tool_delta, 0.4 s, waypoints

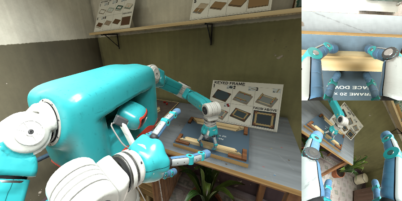R 36 232 293, 64 24 73, 76 -7 -65, 126, tips 0 -73 123, 72 0 123, 0 72 123, -72 0 123. L 268 572 699, 0 100 3, -96 1 -29, 67, tips 0 40 123, 41 0 123, 0 -41 123, -42 0 122. Base. Camera 620, -3 39 92, 100 8 0

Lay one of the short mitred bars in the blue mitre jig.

R500500500 L500499495500500500501t500500500i500500501m500500500r500500501 B500500500
